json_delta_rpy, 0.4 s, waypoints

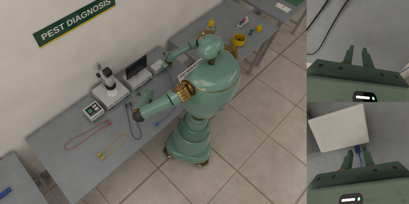R 527 -123 57, 26 0 -96, 0 -100 0, 31. L 320 295 95, 8 1 -100, 12 -99 0, 26. Base. Camera -466 962 1854, 38 -36 -85, -68 -73 0

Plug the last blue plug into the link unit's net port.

{"right": {"position": {"x": -20.4, "y": -51.2, "z": 54.7}, "rotation": {"roll": 0.1, "pitch": 2.8, "yaw": 0.1}}, "left": {"position": {"x": -52.0, "y": 19.4, "z": -11.9}, "rotation": {"roll": -0.8, "pitch": 5.1, "yaw": 29.7}, "grip": 0.27}, "base": {"forward": 0.1, "left": 0.0, "turn_left": 0.0}}
